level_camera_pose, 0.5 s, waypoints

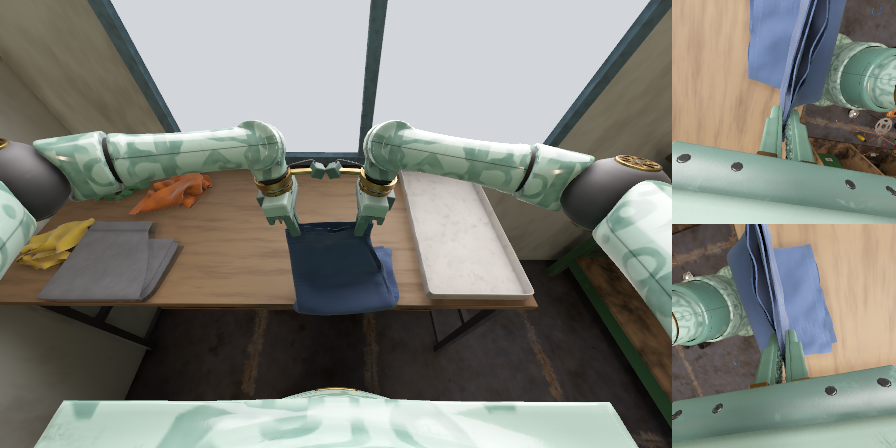R 53 453 342, -18 98 -9, 0 9 100, 6. L -93 455 342, 17 98 -10, 0 -10 -99, 6. Base. Head 0 52. Camera 1452, 0 79 62, 100 0 0
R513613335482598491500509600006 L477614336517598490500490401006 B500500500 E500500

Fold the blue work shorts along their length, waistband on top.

R513613335482598491500509600005 L477613336517598490500490401006
